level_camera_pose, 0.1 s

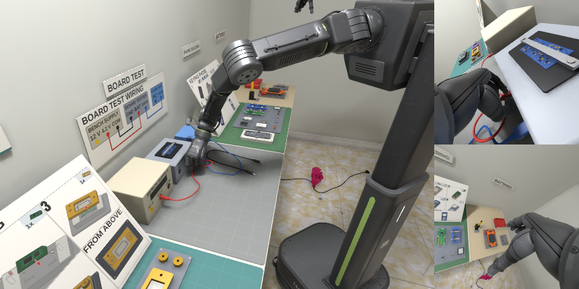R 407 77 1333, 0 100 0, -46 0 89, 81, tips 13 -10 103, 18 89 104, 3 89 105, -11 90 102, -24 88 86. L -104 564 771, -17 98 6, 31 0 95, 0, tips 15 -29 90, 16 -47 92, 5 -38 53, -8 -36 47, -18 -35 43. Base. Camera 596, 0 52 85, 100 1 0
R602519583500600500454500589081t500500500i500500500m500500500r500500500l500500500 L474641443483598506531500595000t500500500i500500500m500500500r500500500l500500500 B500500500

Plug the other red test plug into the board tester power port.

Lt502490496i502512493l501501501
